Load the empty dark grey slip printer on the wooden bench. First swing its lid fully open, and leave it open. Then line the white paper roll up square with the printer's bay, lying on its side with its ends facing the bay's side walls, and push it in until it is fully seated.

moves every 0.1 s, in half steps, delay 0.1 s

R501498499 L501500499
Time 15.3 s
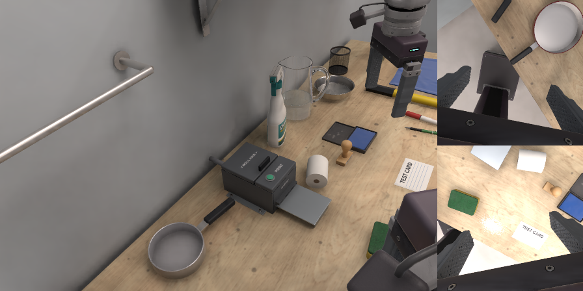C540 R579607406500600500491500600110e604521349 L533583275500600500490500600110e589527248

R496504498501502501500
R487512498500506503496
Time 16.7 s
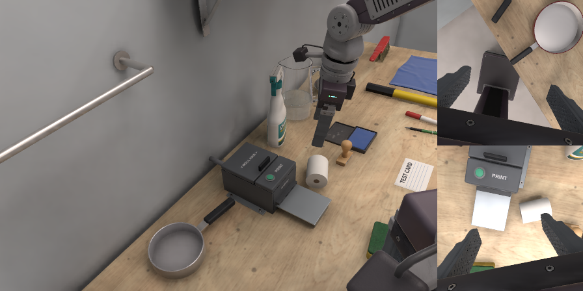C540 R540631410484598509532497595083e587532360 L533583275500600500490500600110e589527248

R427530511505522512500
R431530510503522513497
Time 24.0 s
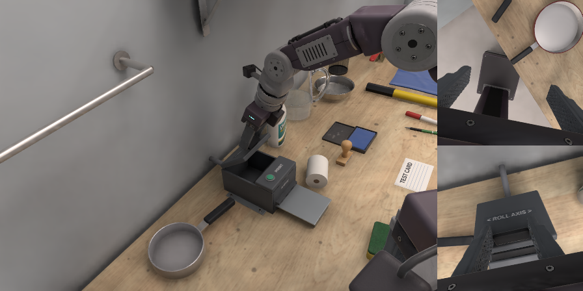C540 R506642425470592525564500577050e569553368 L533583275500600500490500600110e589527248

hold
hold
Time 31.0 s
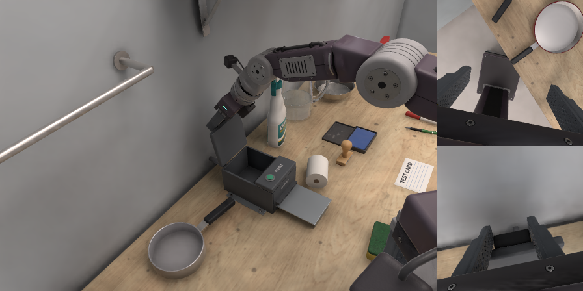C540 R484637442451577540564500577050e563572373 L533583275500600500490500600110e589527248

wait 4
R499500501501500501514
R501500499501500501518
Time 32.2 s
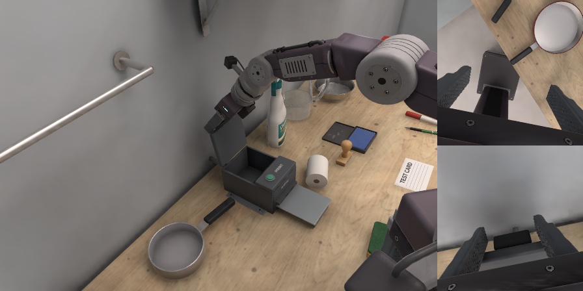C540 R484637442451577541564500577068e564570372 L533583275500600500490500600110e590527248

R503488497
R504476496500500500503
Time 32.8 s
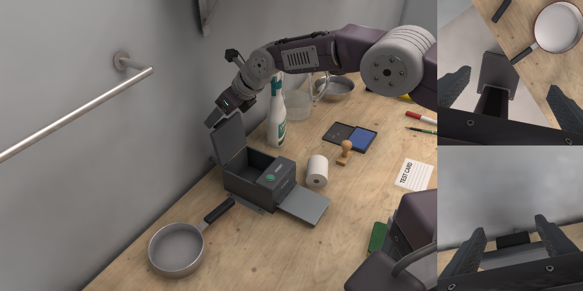C540 R486631441451577541564500577071e566562371 L533583275500600500490500600110e590527248

R536480474493498493500
R544484471491496490503
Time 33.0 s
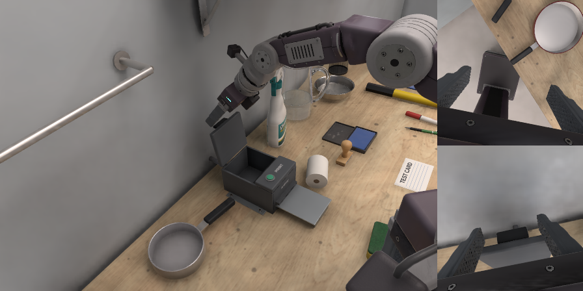C540 R488629439452579539563500577077e567558370 L533583275500600500490500600110e589527248

R550492472491496487500
R551502473491494487505
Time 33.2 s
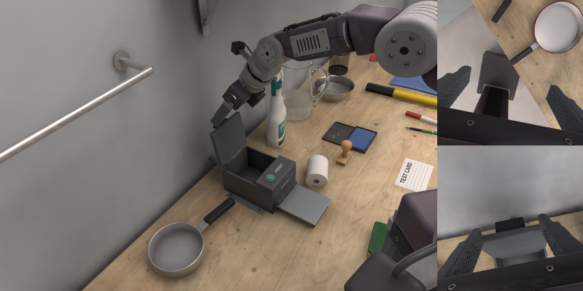C540 R493627436455582536562500578080e569553369 L533583275500600500490500600110e589527248

R555510478489492488500
R559512482491490487504
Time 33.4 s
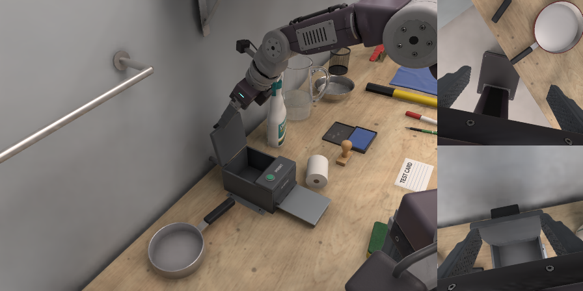C540 R499628434458585532560500580085e572551369 L533583275500600500490500600110e589527248

R563516484490486485500
R566518487488484484504
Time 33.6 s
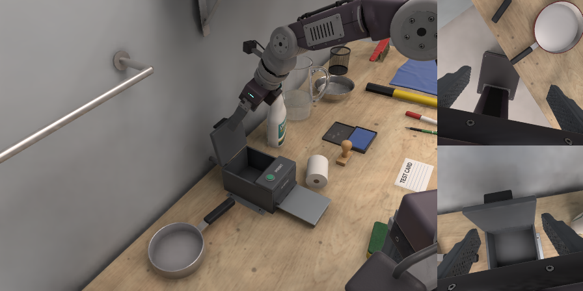C540 R507631432462589526556500583089e574549370 L533583275500600500490500600110e589527248

R567522491490484482500
R568524493491484484503
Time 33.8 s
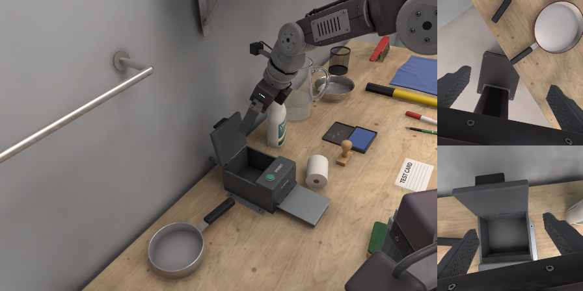C540 R512632431464591521552500586093e576549371 L533583275500600500490500600110e589527248

R567526491491484484500
R564526491492486485500
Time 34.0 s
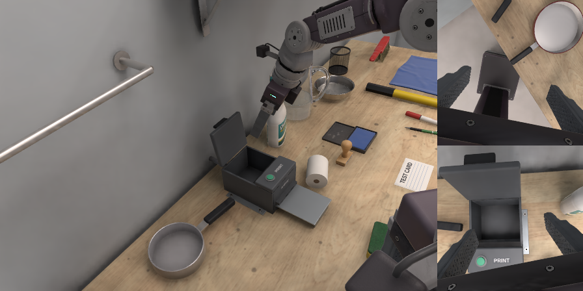C540 R519635431469594516546500589096e578549373 L533583275500600500490500600110e589527248

R561526491495488486500
R560526489497490487503
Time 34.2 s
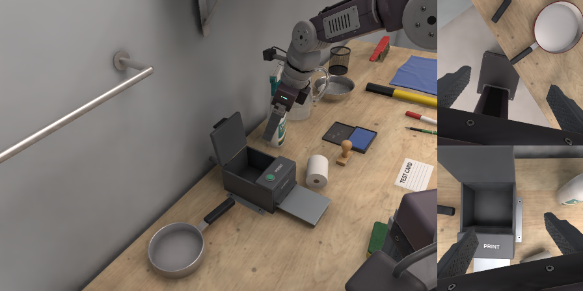C540 R526639430473595512541500591096e580548374 L533583275500600500490500600110e589527248

R556528488495490488500
R552530489495492488500
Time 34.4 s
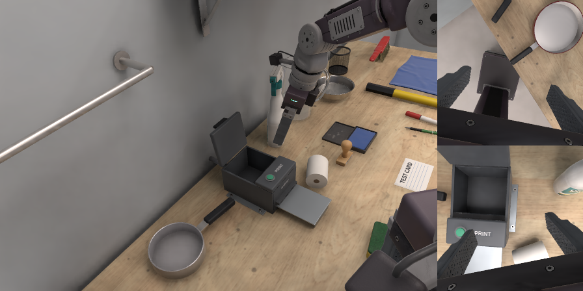C540 R532642429477597510538499593099e581548375 L533583275500600500490500600110e589527248

R549532489496492490500
R547532490496492490500
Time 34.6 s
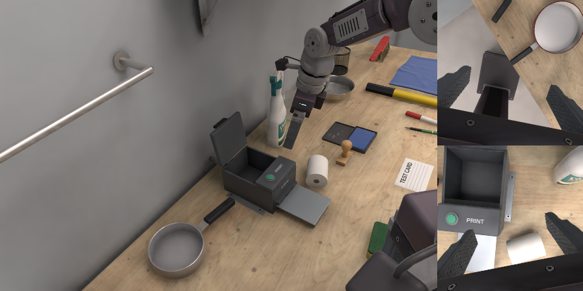C540 R538646428481598507534500594099e582549376 L533583275500600500490500600110e589527248

R543532491498494491500
R540532491498494491500
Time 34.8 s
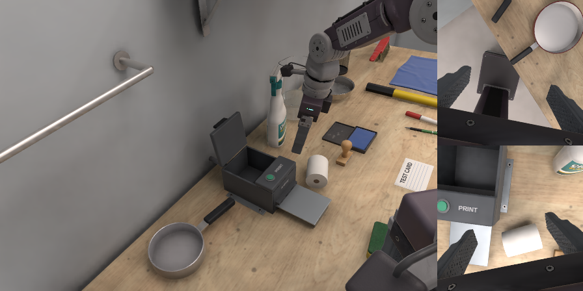C540 R542649427483598506532500595099e583549377 L533583275500600500490500600110e589527248

R537532491499496493500
R533530492499496493503
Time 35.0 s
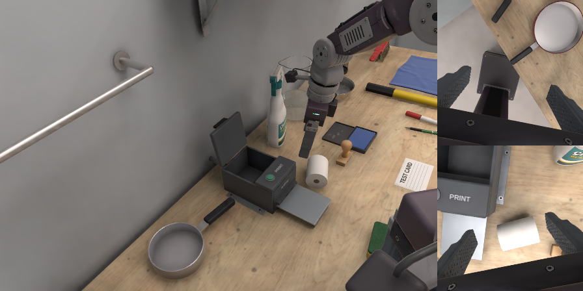C540 R547654426487599505530499595099e583550377 L533583275500600500490500600110e589527248

R529526493498496494500
R524522494499496496500
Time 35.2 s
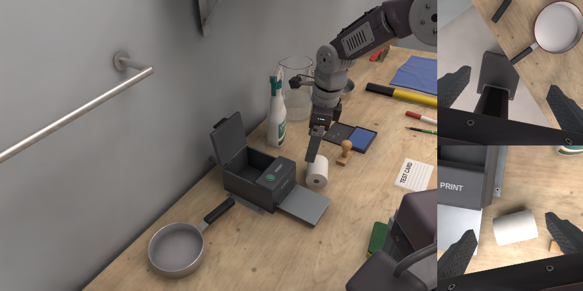C540 R549656426488599504529499596102e584551379 L533583275500600500490500600110e589527248

R520520496
R517516495500498497500
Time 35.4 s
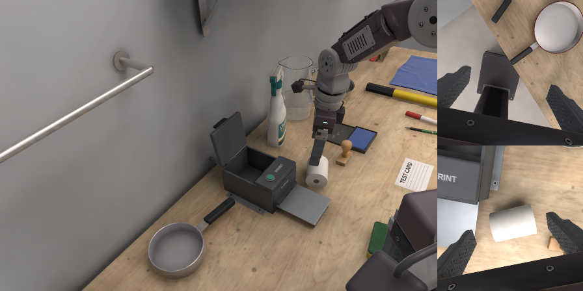C540 R551659425490599503527499596102e584552379 L533583275500600500490500600110e589527248

R510508496
hold
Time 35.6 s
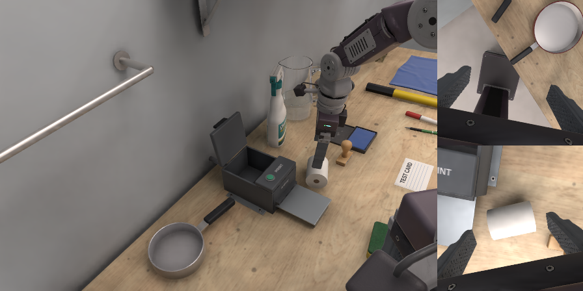C540 R553661425490599503527499596102e584552380 L533583275500600500490500600110e589527248

R503498497
hold
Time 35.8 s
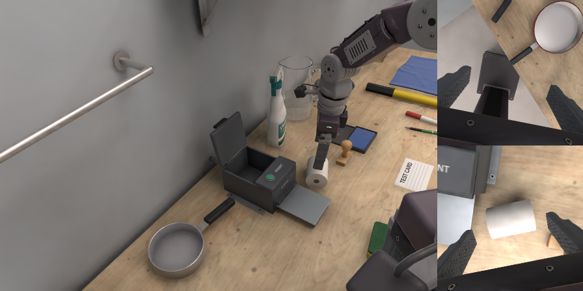C540 R553661425491599503527499596102e584552380 L533583275500600500490500600110e589527248

R501498499
R501502499
R501508499500500500497
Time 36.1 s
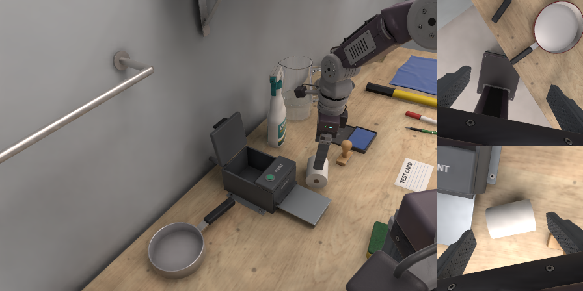C540 R553661425491600503527499596102e584553380 L533583275500600500490500600110e589527248

R501514499
R500518497
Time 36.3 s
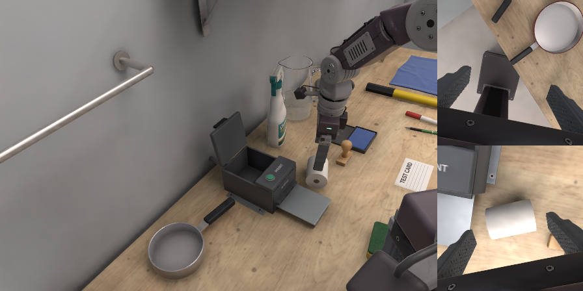C540 R553663425491600503527499596099e584554380 L533583275500600500490500600110e589527248

R500520497
R500522497
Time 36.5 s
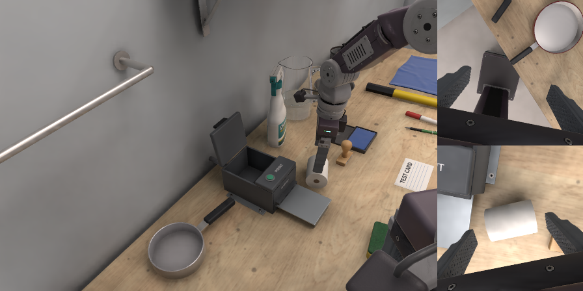C540 R553666425491600503527499596099e583555381 L533583275500600500490500600110e589527248

R500522500
R500522500500500500497
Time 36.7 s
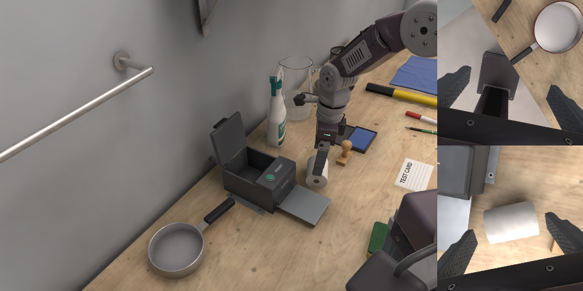C540 R553668425491600503527499596099e583557382 L533583275500600500490500600110e589527248

R501520499
R500518497
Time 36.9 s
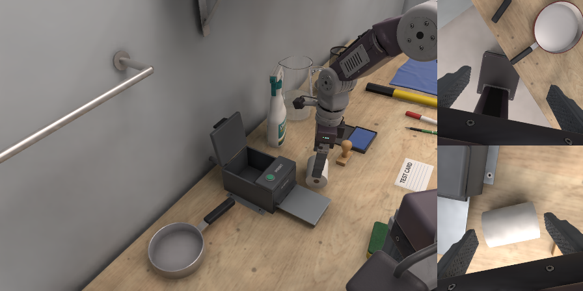C540 R553671425491600503527500596096e582559382 L533583275500600500490500600110e589527248

R500514497500502500500
R501512499
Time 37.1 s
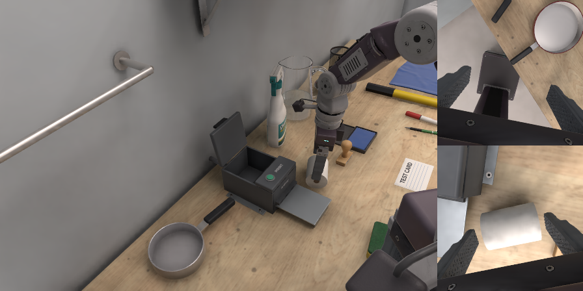C540 R552673425491600503527500596096e582561383 L533583275500600500490500600110e589527248

R501506499
hold
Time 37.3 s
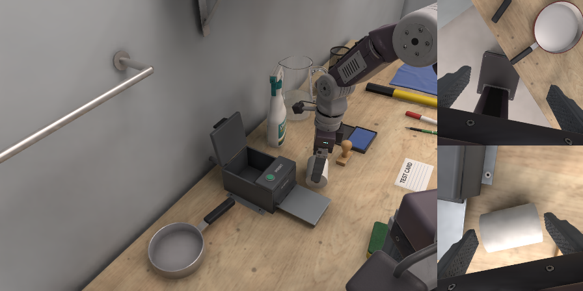C540 R552674425491600503527500596096e582561383 L533583275500600500490500600110e589527248

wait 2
R501498499500500500493
hold
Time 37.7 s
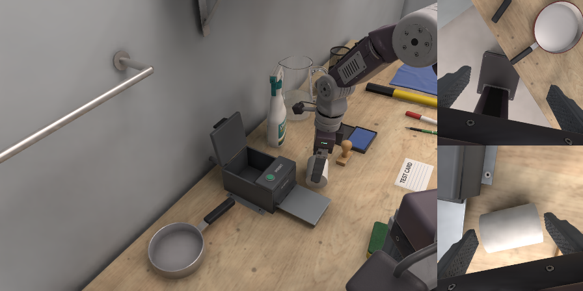C540 R552674425491600503527500596096e582562383 L533583275500600500490500600110e589527248

hold
R501496499500500500493
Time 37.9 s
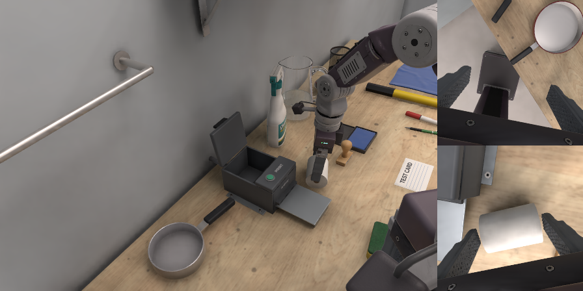C540 R552674425491600503527500596089e582562383 L533583275500600500490500600110e589527248

hold
R503498497500500500493
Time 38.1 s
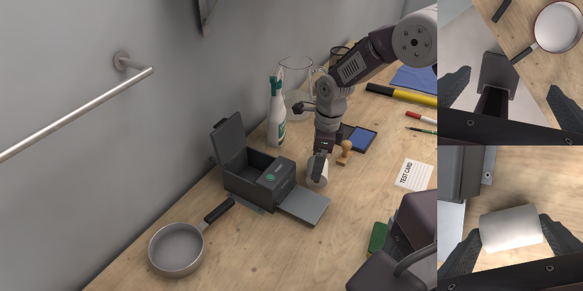C540 R552673425491600503527500596082e582562383 L533583275500600500490500600110e589527248

hold
hold
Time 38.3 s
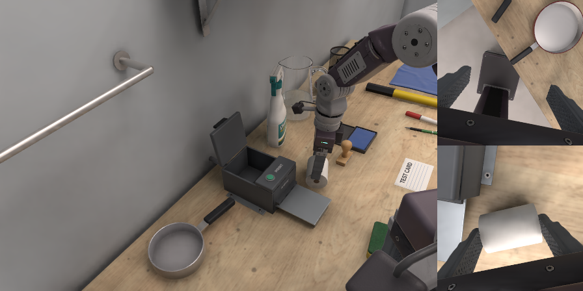C540 R552673425491600503527500596080e582561383 L533583275500600500490500600110e589527248

hold
R503498497500498500493
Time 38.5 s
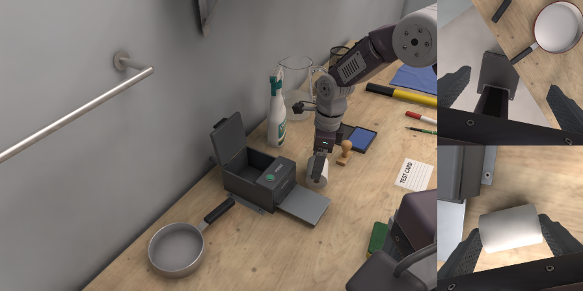C540 R552673425491600503528500596080e582561383 L533583275500600500490500600110e589527248

R503498497500498500504
R501498499500500500500
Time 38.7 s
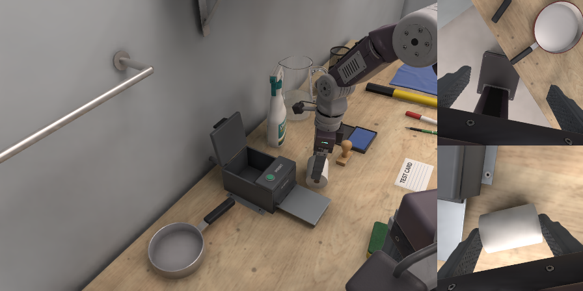C540 R552673425491600502527500596080e582561383 L533583275500600500490500600110e589527248

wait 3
R501490499
R501480499
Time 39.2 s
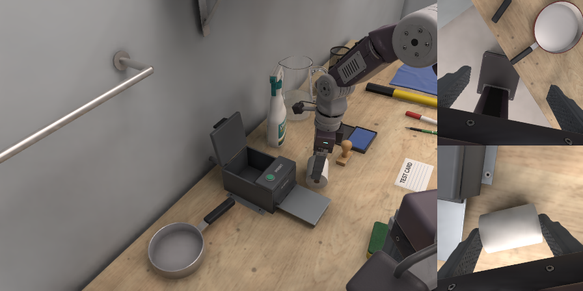C540 R552673425491600502527500596080e582561383 L533583275500600500490500600110e589527248

R503472497
R502468496
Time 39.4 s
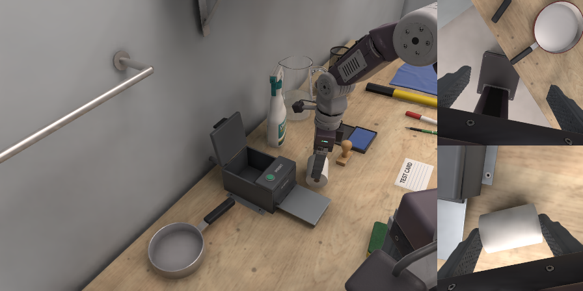C540 R552671425491600502527500596080e582559382 L533583275500600500490500600110e589527248

R502464496
R501462499
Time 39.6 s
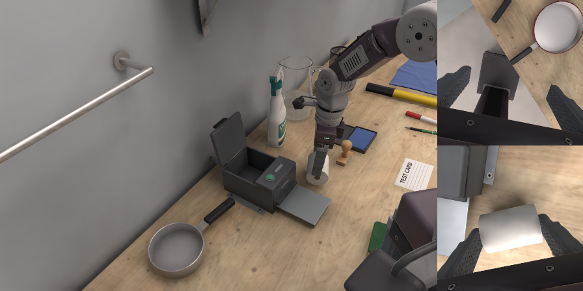C540 R552668425491600502527500596080e583557381 L533583275500600500490500600110e589527248

R501462499500502500500
R501460499
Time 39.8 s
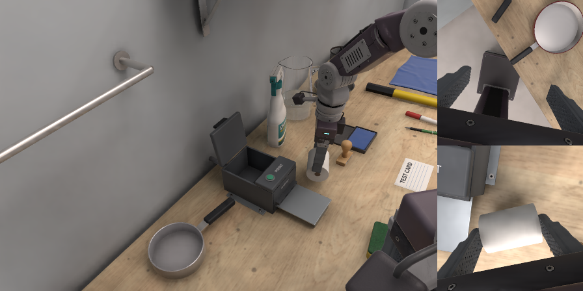C540 R552664425491600503527500596080e583555380 L533583275500600500490500600110e589527248

R501458499
R499458499
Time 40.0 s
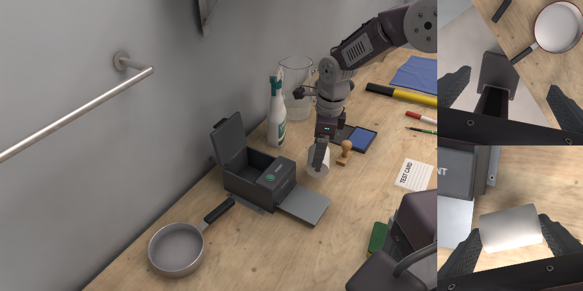C540 R552659425491600503528500596080e584552379 L533583275500600500490500600110e589527248

R497456500500502503500
R492454499500504503500
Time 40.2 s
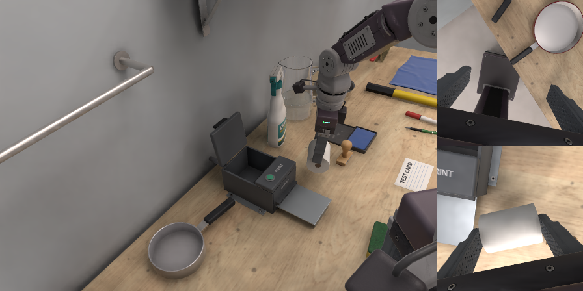C540 R552656425491600503528500596080e585550378 L533583275500600500490500600110e589527248

R485450498501506501500
R475450496501508501500
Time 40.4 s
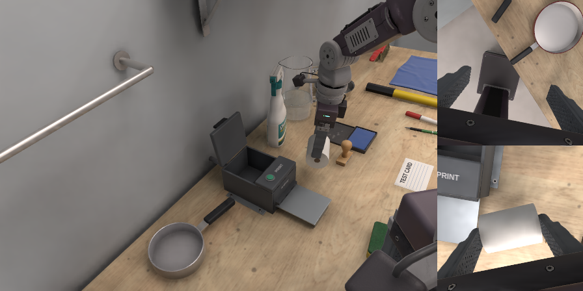C540 R551651426490599503530500595080e585548376 L533583275500600500490500600110e589527248

R465454496501512504500
R459460496501512504500
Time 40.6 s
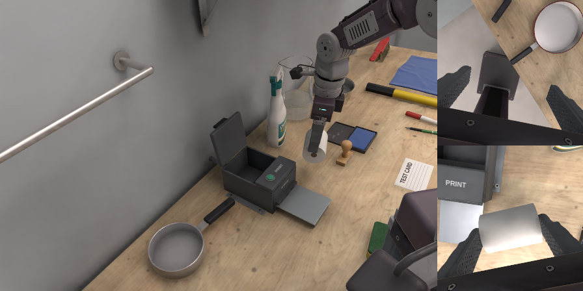C540 R546645425489599504535500594080e584546375 L533583275500600500490500600110e589527248

R459470496501512504500
R459484496501512504500
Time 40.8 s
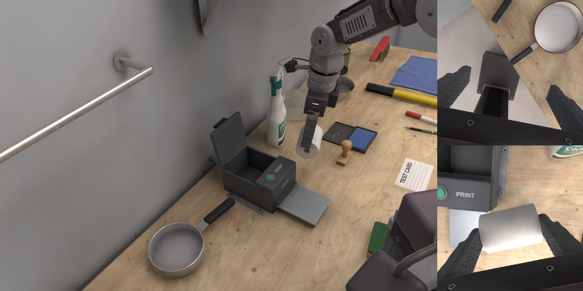C540 R543642425488599505538500593080e582546374 L533583275500600500490500600110e589527248

R455492495502512506500
R451494493504514507500
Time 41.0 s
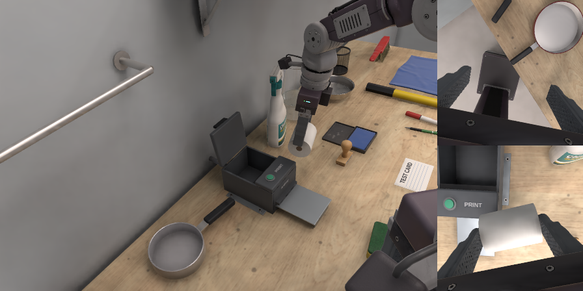C540 R538641425487599506542500591080e580547373 L533583275500600500490500600110e589527248

R447494491504514507500
R445496490502514506500
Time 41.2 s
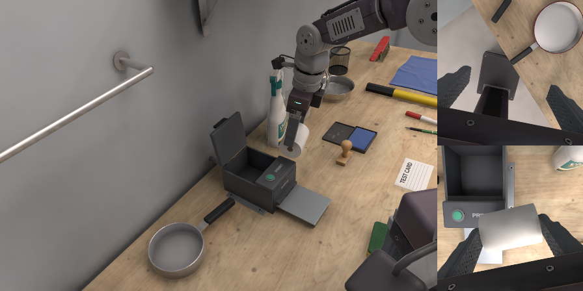C540 R532641424485599508547500588080e578548372 L533583275500600500490500600110e589527248

R448496490502514506500
R450496491504514507500
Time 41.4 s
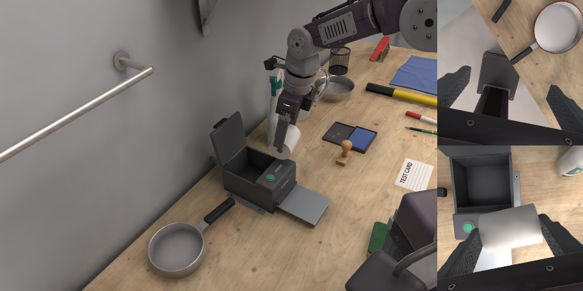C540 R526641423484598509552500586080e575550371 L533583275500600500490500600110e589527248

R452496494504512507500
R456494496505510506500
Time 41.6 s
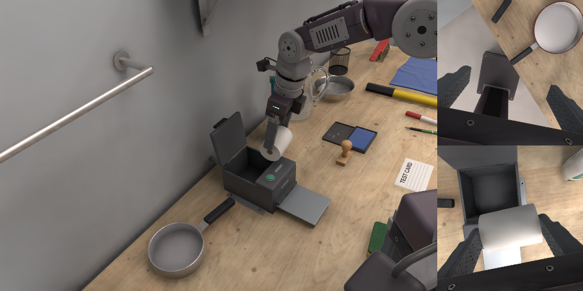C540 R520641423482598512556500583080e572552371 L533583275500600500490500600110e589527248

R463496498504510504500
R467496499503508503500
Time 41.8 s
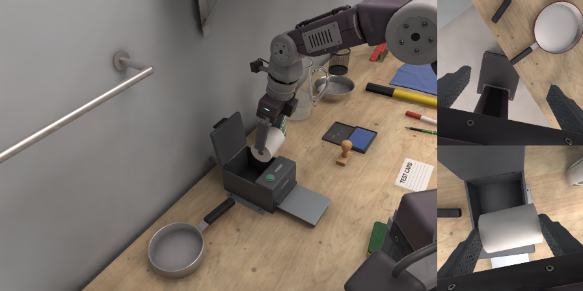C540 R514641423481597514560500580080e570554370 L533583275500600500490500600110e589527248

R473504500501504504500
R476510503503504503500
